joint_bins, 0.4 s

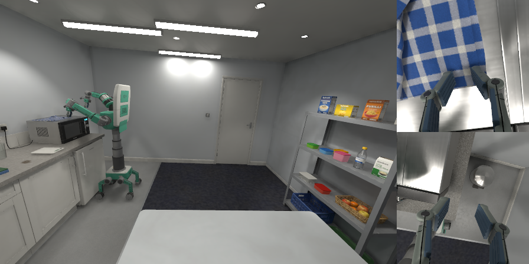R joints 135 32 77 89 -64 -95 55, 509 -196 580, 24 0 -97, 1 -100 0, 40. L joints 124 6 69 69 -65 -81 57, 600 37 468, 24 1 -97, 1 -100 -1, 26. Torso joints 373. Base. Camera -1048 2168 880, -8 -97 -25, -100 6 6

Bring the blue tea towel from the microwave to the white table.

128 128 128 127 128 128 128 89 127 127 127 127 128 129 128 39 128 128 128 128
